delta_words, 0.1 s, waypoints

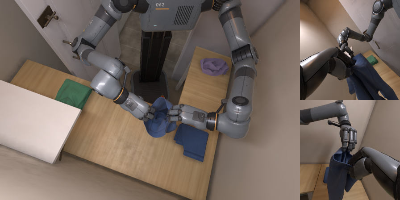R 53 642 186, 48 87 11, 63 -26 -74, 0, tips 17 45 120, 24 57 124, 6 57 124, -13 52 121. L 145 614 159, -46 88 12, 86 47 -22, 0, tips 17 -43 121, 24 -57 125, 6 -56 124, -13 -51 121. Base. Camera 1887, 8 94 33, 100 -8 0

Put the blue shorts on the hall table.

R left 12 up 17 near 1 tipnear 5 ccw 4 tipleft 3t504522488i498481492m500494497r500500500 L left 1 down 17 open 1t502486494i499512495m500505497r500499500 B500500500
